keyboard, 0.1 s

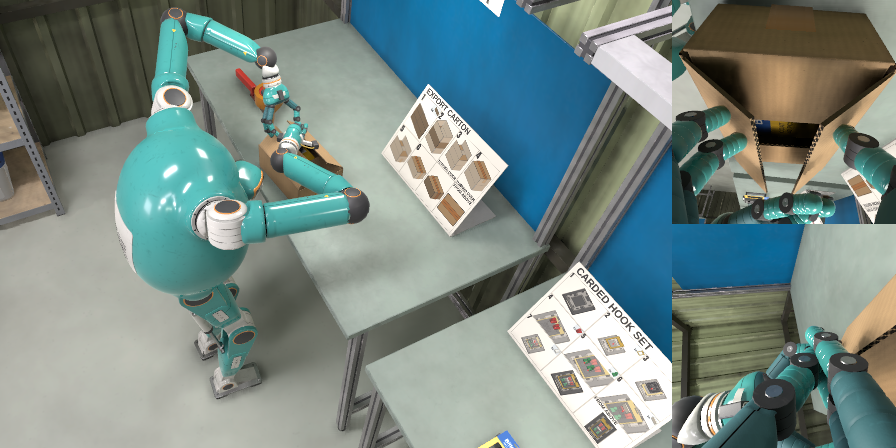R -31 1350 1494, 21 19 96, -4 98 -19, 0, tips 0 24 142, 12 26 158, -12 26 157. L -86 1415 1527, 28 86 -43, 81 3 59, 73, tips 0 48 145, 12 -49 146, -12 -37 146. Base. Camera 1571, 5 78 62, 100 -6 0

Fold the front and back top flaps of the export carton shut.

R> f3 thumb 0 1 -1 L> f1 x4 middle 0 1 0
